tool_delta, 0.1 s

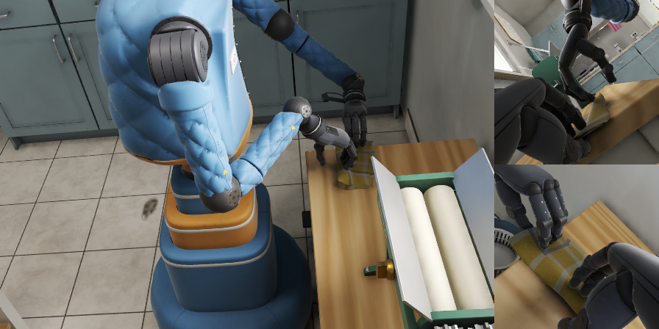R 113 1038 1132, -6 100 -1, 99 6 12, 40, tips 17 19 123, 26 75 125, 6 75 125, -15 75 121. L 178 1072 1235, -5 71 -70, 5 71 71, 12, tips 17 -36 124, 25 -65 125, 6 -64 124, -13 -57 121. Camera 1080, -8 67 74, 99 12 0

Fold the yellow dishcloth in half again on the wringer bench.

R500500500t500500500i500500500m500500500r500500500 L500500500500500500492t500497500i500505500m500505500r501506500
